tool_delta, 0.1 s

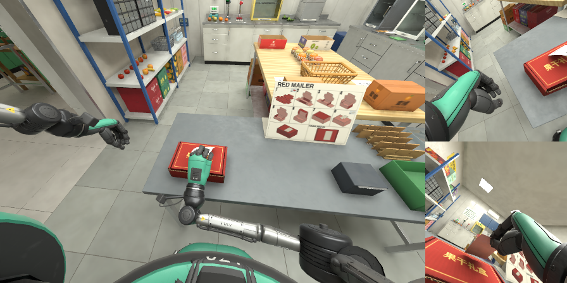R -51 431 339, 14 37 92, 5 -93 37, 0, tips 15 38 123, 21 47 125, 4 50 125, -12 47 121, -27 49 109. L -328 386 341, 17 98 -4, -10 -2 -99, 8, tips 15 -35 125, 21 -58 125, 4 -58 125, -13 -59 122, -27 -61 110. Base. Head 6 44. Camera 588, 0 74 67, 100 1 0

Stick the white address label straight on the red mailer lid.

R500501502500500500500t501514495i499490496m500496498r500500500l500500500 L500500500500500500499i500501500m500500500 B500500500
